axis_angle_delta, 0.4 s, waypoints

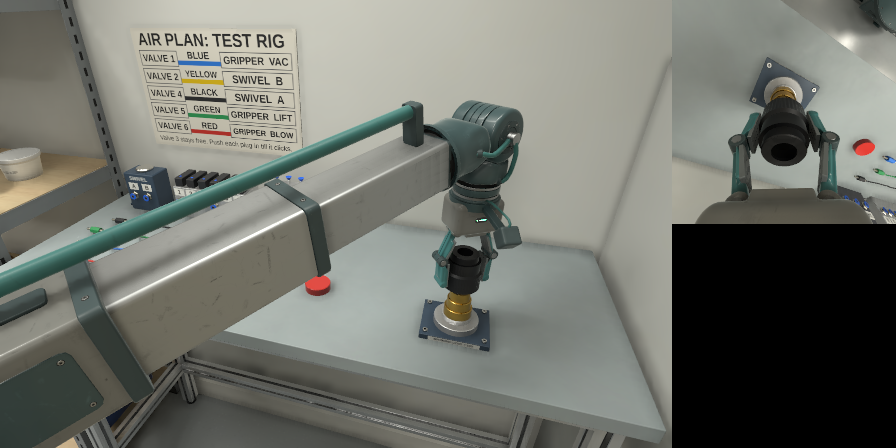R 668 -472 107, 0 0 -100, -48 87 0, 56. Camera 109 -435 494, 84 25 -49, 28 -96 -2

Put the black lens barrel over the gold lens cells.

position: -0.2 -0.2 -0.8; rotation: 0.12 -0.07 0.99 1.1; gripper: 4.6
